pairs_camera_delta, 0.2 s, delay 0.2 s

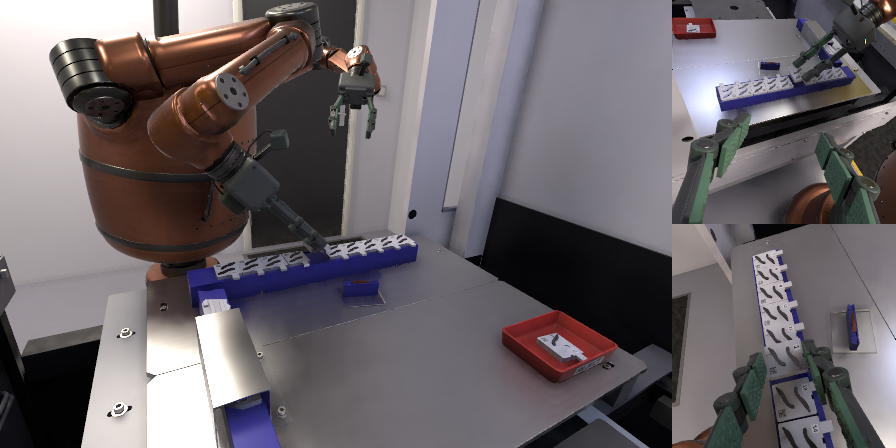R -49 19 619, 59 57 57, 45 35 -82, 42. L 38 -237 853, -12 85 -51, -99 -9 9, 75. Camera 332, 6 -93 -37

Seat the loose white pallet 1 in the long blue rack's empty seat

R: position x=-3 y=+7 z=+3 rotation rx=+0.0 ry=+0.0 rz=+0.2 grip=-5 | L: position x=+0 y=+0 z=+0
